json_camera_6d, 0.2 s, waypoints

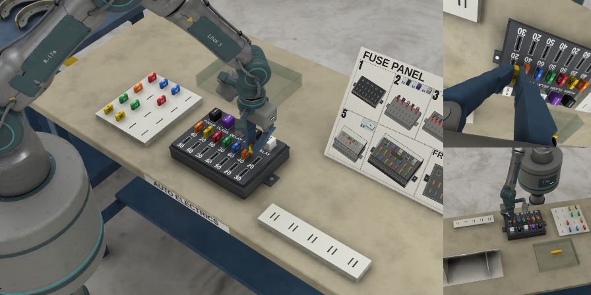R 77 -7 1596, 4 70 72, -76 -45 48, 8. Base. Camera 1221, -8 -71 -70
{"arm": {"position": [0.077, -0.007, 1.596], "rotation": [-0.652, 0.560, -0.511, -0.757, -0.447, 0.477], "gripper": 0.008}, "base": [0.000, 0.000, 0.000]}

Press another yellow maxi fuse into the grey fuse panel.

{"arm": {"position": [0.084, 0.003, 1.602], "rotation": [-0.651, 0.563, -0.509, -0.757, -0.440, 0.482], "gripper": 0.000}, "base": [0.001, -0.001, 0.000]}
